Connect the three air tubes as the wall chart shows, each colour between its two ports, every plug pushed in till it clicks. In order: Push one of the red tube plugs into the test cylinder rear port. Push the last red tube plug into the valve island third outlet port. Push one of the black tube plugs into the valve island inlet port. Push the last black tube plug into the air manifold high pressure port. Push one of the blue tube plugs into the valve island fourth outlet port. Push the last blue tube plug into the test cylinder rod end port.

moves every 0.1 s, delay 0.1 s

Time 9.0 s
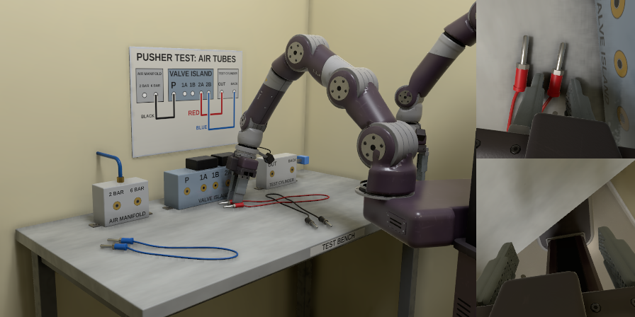C511 R616580591500600500597500523094e652470563 L498599600478597490461500592028e543493569

hold
hold
L501499499500500500472
hold
hold
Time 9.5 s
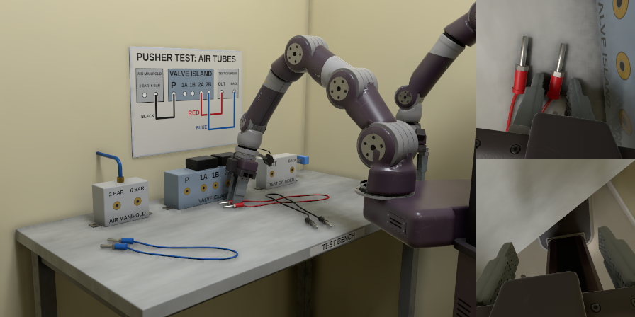C511 R616580591500600500597500523094e652470563 L497600600478597490461500592023e543493569

hold
L504493501500501500500
L508482504500503500500
L517478510500510500500
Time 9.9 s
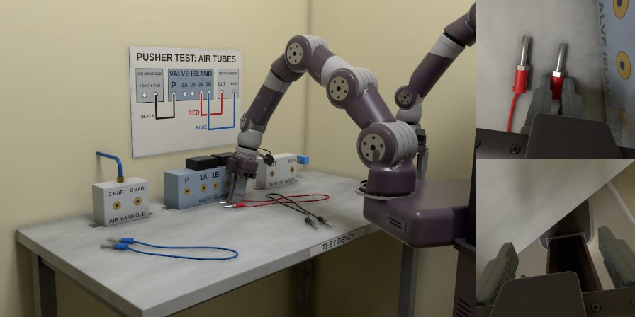C511 R616580591500600500597500523094e652470563 L498600600478597490461500592014e543493569

L529482519500520500500
L536488526500527501500
L539492529500530500500
L539494529500531500500
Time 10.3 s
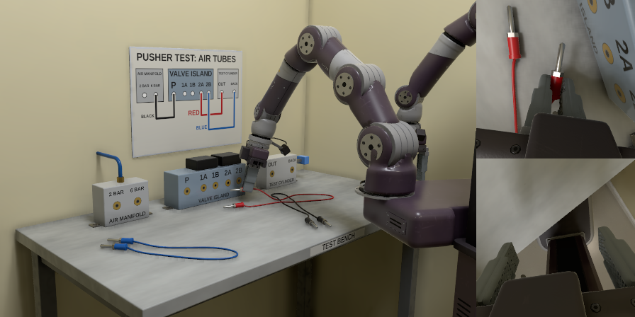C511 R616580591500600500597500523094e652470563 L508592608475597497487500599014e552487569

L540494529500532500500
L540494529501531500500
L540493530501531500500
L539494530501532500500
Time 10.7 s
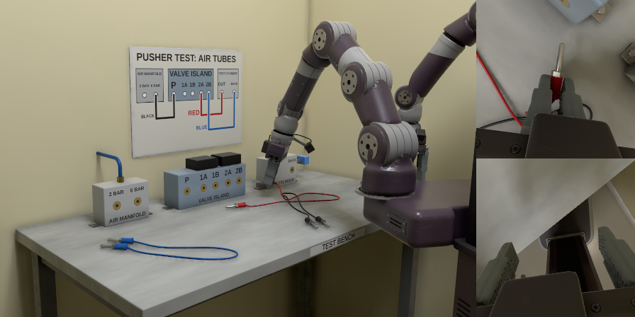C511 R616580591500600500597500523094e652470563 L525590621475597508533500594014e561484571

L537495530500531500500
L525498528500523499500
L508502524501513499500
L497504515501506500500
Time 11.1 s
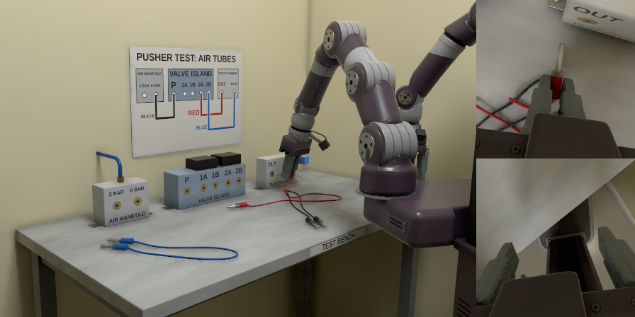C511 R616580591500600500597500523094e652470563 L539588633481597517569501573014e567485574

L496502506
L499499501
hold
hold
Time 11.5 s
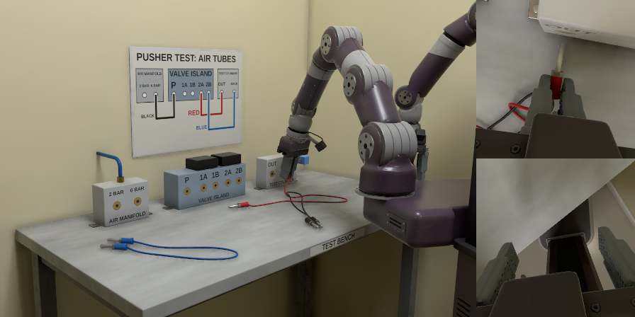C511 R616580591500600500597500523094e652470563 L538589638482596519573500569014e566487577

hold
hold
L500499500
L498500501500501499500
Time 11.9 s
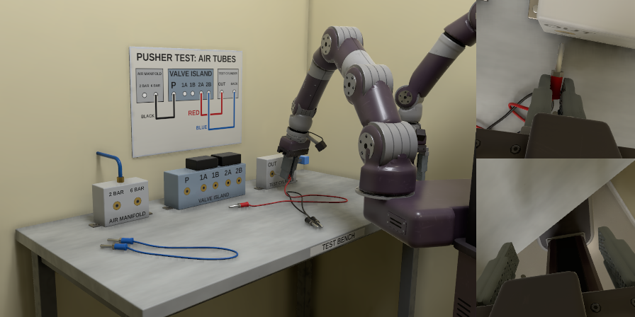C511 R616580591500600500597500523094e652470563 L538589638482596519573500569014e566487577

L497500503
L497500503500501500500
L497499503
L497499504
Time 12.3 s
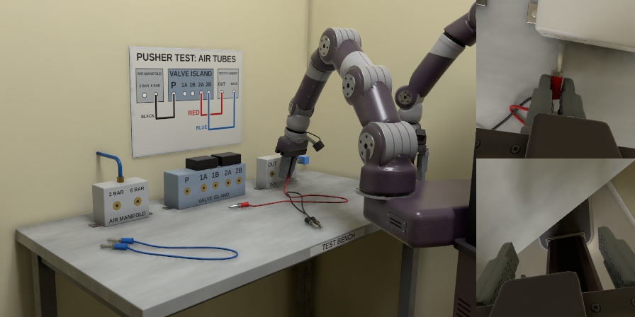C511 R616580591500600500597500523094e652470563 L537590639483597519573500568014e564488578

L497499504
L497499503
hold
hold
